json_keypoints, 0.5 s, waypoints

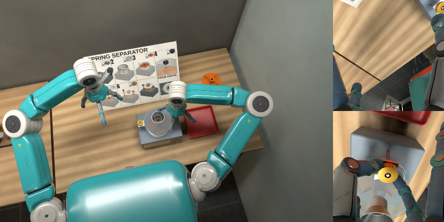R 360 -240 163, 0 0 -100, -85 53 0, 21, tips 0 -18 122, 82 0 119, 0 17 122, -77 0 122. L 416 46 313, 0 0 -100, 0 -100 0, 126, tips 0 73 123, 96 0 109, 0 -73 123, -96 0 109. Base. Camera -77 -110 1246, 39 -8 -92, -21 -98 -1
{"right": {"points": [360.1, -240.0, 282.5, 377.5, -250.5, 162.5, 342.2, -228.6, 162.6], "thumb": [0.0, -18.2, 122.1], "index": [82.3, 0.0, 119.2], "middle": [0.0, 16.6, 121.9], "ring": [-77.2, 0.0, 121.7]}, "left": {"points": [416.7, 46.1, 433.0, 416.4, -26.9, 313.0, 416.4, 119.2, 313.0], "thumb": [0.0, 72.6, 123.2], "index": [96.0, 0.0, 108.8], "middle": [0.0, -72.8, 123.1], "ring": [-96.0, 0.0, 108.8]}, "base": [0.0, 0.0, 0.000]}

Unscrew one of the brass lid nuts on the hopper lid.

{"right": {"points": [360.1, -240.2, 283.1, 372.2, -244.9, 163.0, 347.1, -234.8, 163.2], "thumb": [0.0, -11.6, 119.1], "index": [84.4, 0.0, 117.7], "middle": [0.0, 5.6, 116.9], "ring": [-77.1, 0.0, 121.7]}, "left": {"points": [416.6, 46.1, 432.9, 416.5, -26.9, 312.9, 416.5, 119.2, 313.0], "thumb": [0.0, 72.7, 123.1], "index": [96.3, 0.0, 108.5], "ring": [-96.3, 0.0, 108.5]}, "base": [0.1, 0.0, 0.000]}
